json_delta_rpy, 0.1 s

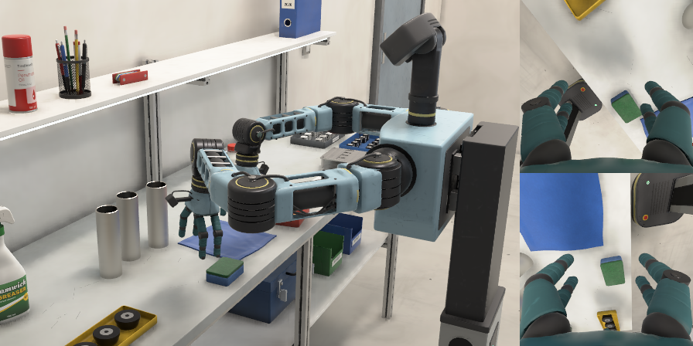R 500 26 136, 0 14 -99, -99 16 2, 88, tips 18 -52 131, 19 52 131, -19 52 131, -19 -52 131. L 489 258 150, 9 5 -100, 83 -55 5, 103, tips 19 60 131, 19 -60 131, -19 -60 131, -19 60 131. Camera -334 1536 839, 44 -84 -32, -89 -46 1

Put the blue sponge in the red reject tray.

{"right": {"position": {"x": -0.2, "y": 17.6, "z": -1.8}, "rotation": {"roll": 0.5, "pitch": -0.3, "yaw": 1.6}, "grip": 0.79}, "left": {"position": {"x": 0.4, "y": 8.8, "z": 2.9}, "rotation": {"roll": -0.5, "pitch": 0.6, "yaw": 3.7}}}
